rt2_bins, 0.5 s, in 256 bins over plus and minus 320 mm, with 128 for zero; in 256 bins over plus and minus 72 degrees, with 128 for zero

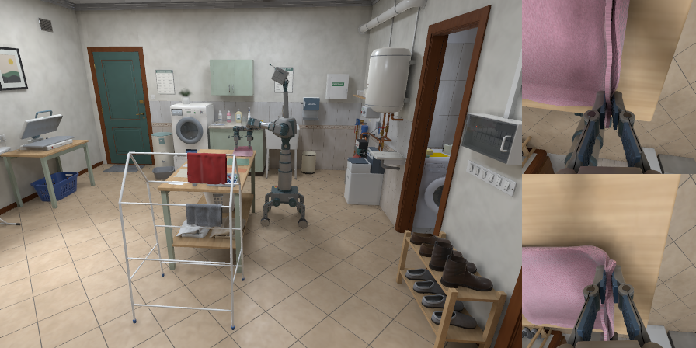R 588 -113 873, -1 11 -99, 0 -99 -11, 7. L 433 -108 876, 0 9 -100, 3 -100 -9, 8. Base. Camera 44 3289 1711, 7 -94 -32, -100 -7 0

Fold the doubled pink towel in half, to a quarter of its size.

0 128 164 144 116 128 128 244 127 164 144 117 127 128 243 128 128 128
